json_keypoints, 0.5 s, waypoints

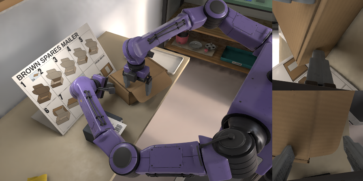R 502 70 97, -3 -1 -100, -99 -10 3, 93. L 640 102 62, 9 -78 -62, -7 62 -78, 0. Base. Camera 105 604 794, 41 -54 -73, -81 -59 -2
{"right": {"points": [505.7, 71.4, 217.1, 558.3, 76.1, 95.4, 445.9, 64.4, 98.9]}, "left": {"points": [628.9, 195.8, 136.5, 639.2, 108.5, 54.2, 640.6, 96.2, 69.9]}, "base": [0.0, 0.0, 0.000]}

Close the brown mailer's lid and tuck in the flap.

{"right": {"points": [464.7, 66.2, 194.2, 542.9, 74.3, 93.5, 459.6, 65.1, 66.5]}, "left": {"points": [628.6, 195.5, 137.1, 639.0, 108.2, 54.8, 640.4, 95.9, 70.5]}}
